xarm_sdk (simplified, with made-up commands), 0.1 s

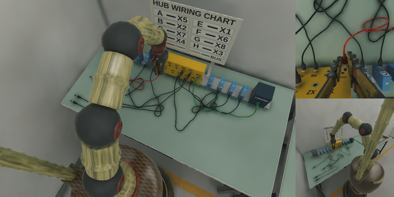R 660 109 963, -1 1 -100, 1 100 1, 14. Base. Camera 76 -202 1923, 37 27 -89, 44 -89 -9
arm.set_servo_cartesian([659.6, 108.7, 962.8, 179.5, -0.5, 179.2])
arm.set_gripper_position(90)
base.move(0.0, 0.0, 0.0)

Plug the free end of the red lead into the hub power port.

arm.set_servo_cartesian([673.2, 99.8, 940.2, 179.9, -0.2, 179.6])
arm.set_gripper_position(45)
